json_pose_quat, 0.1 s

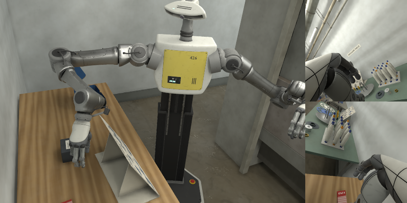R 587 -405 296, 0 0 -100, 100 -9 0, 65, tips 12 10 134, 25 92 135, 7 91 135, -11 43 71. L 543 397 441, 53 -37 -77, -63 44 -64, 34, tips 15 -26 134, 25 -76 136, 6 -76 135, -11 -76 131. Base. Camera 1342 -136 1009, -87 -1 -50, -4 100 5
{"right": {"position": [0.587, -0.405, 0.296], "rotation": [0.001, 0.737, 0.676, 0.001], "gripper": 0.065, "thumb": [0.012, 0.010, 0.134], "index": [0.025, 0.092, 0.135], "middle": [0.007, 0.091, 0.135], "ring": [-0.011, 0.043, 0.071]}, "left": {"position": [0.543, 0.397, 0.441], "rotation": [0.159, -0.435, 0.833, -0.302], "gripper": 0.034, "thumb": [0.015, -0.026, 0.134], "index": [0.025, -0.076, 0.136], "middle": [0.006, -0.076, 0.135], "ring": [-0.011, -0.076, 0.131]}, "base": [0.000, 0.000, 0.000]}

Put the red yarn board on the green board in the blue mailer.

{"right": {"position": [0.592, -0.413, 0.280], "rotation": [0.003, 0.777, 0.630, 0.002], "index": [0.026, 0.092, 0.135], "middle": [0.007, 0.092, 0.135]}, "left": {"rotation": [0.158, -0.435, 0.833, -0.302], "thumb": [0.015, -0.027, 0.134]}}
